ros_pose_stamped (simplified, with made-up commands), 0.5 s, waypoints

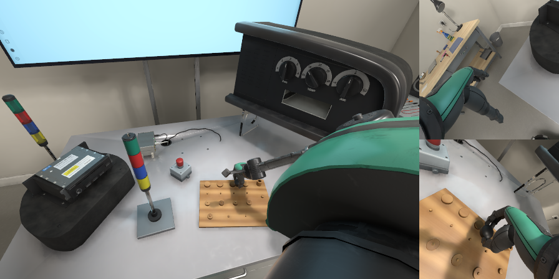R 382 -521 815, -1 0 -100, 83 -55 0, 29, tips 15 26 124, 24 70 125, 7 70 125, -10 41 58, -21 41 52. L 449 280 1018, -1 0 -100, -82 -57 1, 96, tips 15 12 123, 21 -106 124, 4 -106 125, -13 -107 122, -28 -104 102. Base. Head -42 38. Camera 67 -58 1487, 58 -53 -62, -67 -74 0
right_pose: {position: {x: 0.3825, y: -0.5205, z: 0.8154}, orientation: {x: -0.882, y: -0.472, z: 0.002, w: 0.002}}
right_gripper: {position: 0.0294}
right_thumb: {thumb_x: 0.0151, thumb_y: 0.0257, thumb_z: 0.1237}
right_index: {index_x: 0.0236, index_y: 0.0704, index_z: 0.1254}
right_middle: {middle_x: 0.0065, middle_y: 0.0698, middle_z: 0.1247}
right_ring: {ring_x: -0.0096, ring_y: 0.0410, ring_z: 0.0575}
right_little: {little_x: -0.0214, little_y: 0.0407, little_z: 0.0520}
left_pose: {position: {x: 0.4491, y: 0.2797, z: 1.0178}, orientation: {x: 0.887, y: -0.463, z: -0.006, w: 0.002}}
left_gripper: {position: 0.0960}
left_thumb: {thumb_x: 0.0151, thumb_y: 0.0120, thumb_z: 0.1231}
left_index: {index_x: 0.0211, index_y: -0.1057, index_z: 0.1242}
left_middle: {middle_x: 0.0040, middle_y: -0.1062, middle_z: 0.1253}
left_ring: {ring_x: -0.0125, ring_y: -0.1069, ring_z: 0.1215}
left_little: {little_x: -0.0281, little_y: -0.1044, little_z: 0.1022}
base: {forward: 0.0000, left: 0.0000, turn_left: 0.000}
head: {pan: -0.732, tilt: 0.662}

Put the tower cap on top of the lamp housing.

right_pose: {position: {x: 0.4217, y: -0.4526, z: 0.9148}, orientation: {x: -0.704, y: -0.710, z: 0.002, w: 0.002}}
right_gripper: {position: 0.0148}
right_thumb: {thumb_x: 0.0159, thumb_y: 0.0371, thumb_z: 0.1213}
right_index: {index_x: 0.0227, index_y: 0.0635, index_z: 0.1233}
right_middle: {middle_x: 0.0064, middle_y: 0.0640, middle_z: 0.1230}
right_ring: {ring_x: -0.0102, ring_y: 0.0435, ring_z: 0.0554}
right_little: {little_x: -0.0212, little_y: 0.0411, little_z: 0.0516}
left_pose: {position: {x: 0.4492, y: 0.2800, z: 1.0177}, orientation: {x: 0.887, y: -0.463, z: -0.006, w: 0.002}}
base: {forward: 0.0000, left: -0.0002, turn_left: 0.000}
